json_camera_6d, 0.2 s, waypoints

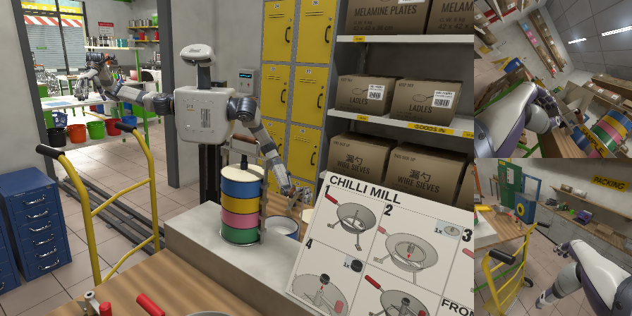R -619 -263 1315, 29 96 5, -26 13 -96, 96, tips 15 -12 123, 21 106 124, 4 106 125, -13 107 122, -28 104 102. L 279 163 1355, -42 7 -90, -90 12 43, 16, tips 15 -32 124, 21 -62 125, 4 -63 125, -12 -58 122, -28 -59 109. Base. Camera 638, 2 -94 -34
{"right": {"position": [-0.619, -0.263, 1.315], "rotation": [0.921, -0.261, -0.291, -0.264, 0.132, -0.955], "gripper": 0.096, "thumb": [0.015, -0.012, 0.123], "index": [0.021, 0.106, 0.124], "middle": [0.004, 0.106, 0.125], "ring": [-0.013, 0.107, 0.122], "little": [-0.028, 0.104, 0.102]}, "left": {"position": [0.279, 0.163, 1.355], "rotation": [-0.134, -0.991, -0.010, -0.895, 0.117, 0.430], "gripper": 0.016, "thumb": [0.015, -0.032, 0.124], "index": [0.021, -0.062, 0.125], "middle": [0.004, -0.063, 0.125], "ring": [-0.012, -0.058, 0.122], "little": [-0.028, -0.059, 0.109]}, "base": [0.000, 0.000, 0.000]}

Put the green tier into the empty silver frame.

{"right": {"position": [-0.619, -0.263, 1.315], "rotation": [0.920, -0.261, -0.291, -0.264, 0.133, -0.955], "gripper": 0.096, "thumb": [0.015, -0.012, 0.123], "index": [0.021, 0.106, 0.124], "middle": [0.004, 0.106, 0.125], "ring": [-0.013, 0.107, 0.122], "little": [-0.028, 0.104, 0.102]}, "left": {"position": [0.282, 0.168, 1.356], "rotation": [0.025, -0.997, -0.075, -0.922, -0.052, 0.383], "gripper": 0.001, "thumb": [0.019, -0.063, 0.111], "index": [0.020, -0.041, 0.117], "middle": [0.004, -0.054, 0.121], "ring": [-0.012, -0.057, 0.122], "little": [-0.028, -0.059, 0.109]}, "base": [0.000, 0.000, 0.000]}
